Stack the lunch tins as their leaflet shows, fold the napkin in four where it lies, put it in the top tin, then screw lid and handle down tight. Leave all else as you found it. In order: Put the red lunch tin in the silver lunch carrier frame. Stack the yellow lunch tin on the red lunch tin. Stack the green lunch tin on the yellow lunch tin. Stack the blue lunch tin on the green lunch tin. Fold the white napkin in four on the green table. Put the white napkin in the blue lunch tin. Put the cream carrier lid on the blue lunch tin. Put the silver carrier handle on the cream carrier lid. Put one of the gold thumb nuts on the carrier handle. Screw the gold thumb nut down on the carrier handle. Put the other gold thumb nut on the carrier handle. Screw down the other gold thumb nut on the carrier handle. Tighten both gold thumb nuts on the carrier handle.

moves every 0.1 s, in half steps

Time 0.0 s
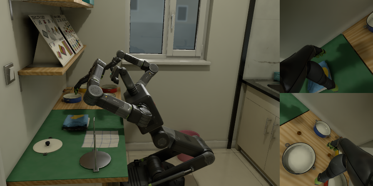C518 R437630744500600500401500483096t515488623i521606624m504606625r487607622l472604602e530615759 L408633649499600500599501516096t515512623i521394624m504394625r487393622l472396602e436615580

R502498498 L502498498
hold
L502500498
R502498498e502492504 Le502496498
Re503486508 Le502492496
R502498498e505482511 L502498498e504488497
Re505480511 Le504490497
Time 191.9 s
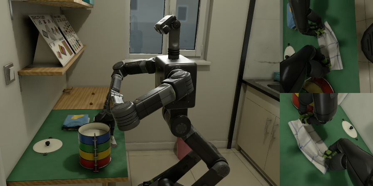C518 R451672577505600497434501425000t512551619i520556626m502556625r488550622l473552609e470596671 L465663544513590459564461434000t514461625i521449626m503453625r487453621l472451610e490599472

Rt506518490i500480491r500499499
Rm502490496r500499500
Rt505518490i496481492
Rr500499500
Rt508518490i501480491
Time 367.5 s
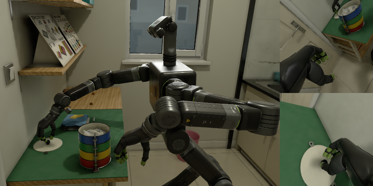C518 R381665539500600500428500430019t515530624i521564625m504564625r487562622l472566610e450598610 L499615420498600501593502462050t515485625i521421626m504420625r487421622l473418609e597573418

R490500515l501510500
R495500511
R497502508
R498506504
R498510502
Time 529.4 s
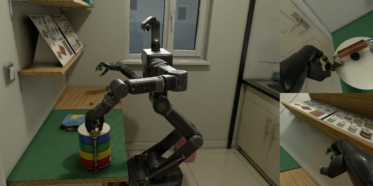C518 R419617730438557446457418462026t515518624i515575625m507543574r490540566l478539559e521649759 L455625485499600500593501537009t511470625i519436626m507456571r490460563l478460557e548574526

Lt497487498i504512497
Lt497486498i503513497
Lt499486498i502513497
Lt500486498i500513496
Lt497498499i503503499
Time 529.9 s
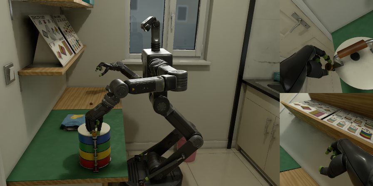C518 R419617730438557446457418462026t515518624i515575625m507543574r490540566l478539559e521649759 L455625485499600500593501537002t502465625i527440626m507456571r490460563l478460557e548574526

Lt496501500i504500500
Lt496503500i504498500
Lt499504500i500496500
Lt506506500i494493500
Lt512507500i488493500
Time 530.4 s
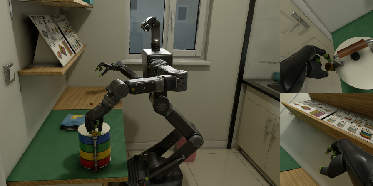C518 R419617730438557446457418462026t515518624i515575625m507543574r490540566l478539559e521649759 L455625485499600500593501537010t503470625i526435626m507456571r490460563l478460557e548574526

Lt514506500i487495500
Lt510501499i491500499
Lt505495499i496506499
Lt502489498i500512498
Lt501488498i501512498
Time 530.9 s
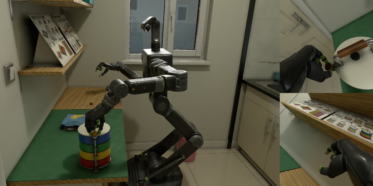C518 R419617730438557446457418462026t515518624i515575625m507543574r490540566l478539559e521649759 L455625485499600500593501537010t515471624i515435625m507456571r490460563l478460557e548574526

Lt498489498i502511497
Li503511497
Lt497489498i504511497
Lt497488498i505511497
Lt496487498i504512497
Lt497486498i503513497
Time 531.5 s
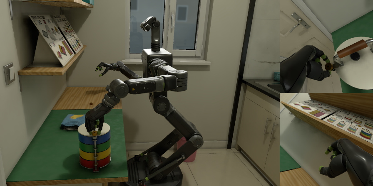C518 R419617730438557446457418462026t515518624i515575625m507543574r490540566l478539559e521649759 L455625485499600500593501537008t509469625i521436626m507456571r490460563l478460557e548574526

Lt498486498i502513497
L498500502t500486498i501513497
Li500513496
Lt496500499i503501499
Lt495502500i504499500
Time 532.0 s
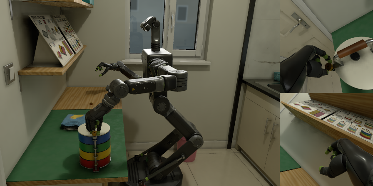C518 R419617730438557446457418462026t515518624i515575625m507543574r490540566l478539559e521649759 L455625485499600500593501537001t502464625i528441626m507456571r490460563l478460557e548574526

Lt497504500i502497500
Lt503506500i497494500
Lt511507500i491493500
Lt514507500i487494500
Lt512504500i489498500
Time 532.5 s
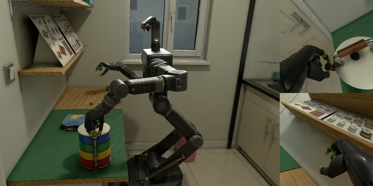C518 R419617730438557446457418462026t515518624i515575625m507543574r490540566l478539559e521649759 L455625485499600500593501537013t509473625i521433626m507456571r490460563l478460557e548574526

Lt507497499i494503499
Lt503491498i499510498
Lt501487498i501512498
Lt498489498i501511498
Li502511498
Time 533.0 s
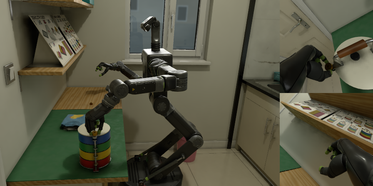C518 R419617730438557446457418462026t515518624i515575625m507543574r490540566l478539559e521649759 L455625485499600500593501537009t514470625i515436626m507456571r490460563l478460557e548574526

Lt497489497i503511497
Li504511497
Lt497487498i505512497
Lt496486498i504512497
Lt497486498i503513496
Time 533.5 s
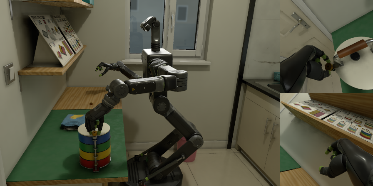C518 R419617730438557446457418462026t515518624i515575625m507543574r490540566l478539559e521649759 L455625485499600500593501537006t507468625i523437626m507456571r490460563l478460557e548574526

Lt499486498i501513496
Lt501487498i500513496
Lt497498500i503503500
Lt495501500i504500500
Lt496503500i504498500
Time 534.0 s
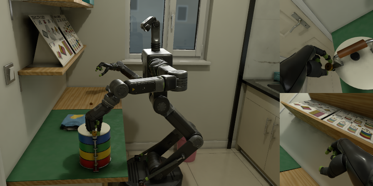C518 R419617730438557446457418462026t515518624i515575625m507543574r490540566l478539559e521649759 L455625485499600500593501537003t500466625i530440626m507456571r490460563l478460557e548574526

Lt500505500i499495500
Lt508507500i493493500
Lt513508500i487493500
Lt513506500i487495500
Lt508500499i492501499
